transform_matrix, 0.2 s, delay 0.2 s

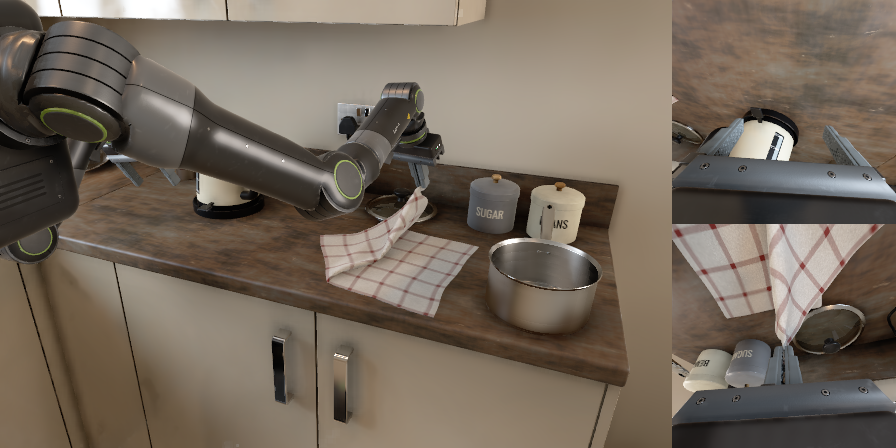R 722 -458 133, 44 -14 -89, 25 97 -3, 2. L 536 108 118, 43 -20 -88, 9 98 -18, 110. Camera -306 -691 500, 84 35 -41, 39 -92 0
right matrix: -0.861 0.255 0.440 0.722 0.215 0.967 -0.139 -0.458 -0.461 -0.025 -0.887 0.133; gripper: 0.002
left matrix: -0.898 0.089 0.431 0.536 0.001 0.980 -0.201 0.108 -0.440 -0.180 -0.880 0.118; gripper: 0.110

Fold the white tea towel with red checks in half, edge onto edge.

right matrix: -0.751 0.491 0.442 0.717 0.424 0.871 -0.248 -0.526 -0.507 0.001 -0.862 0.096; gripper: 0.001
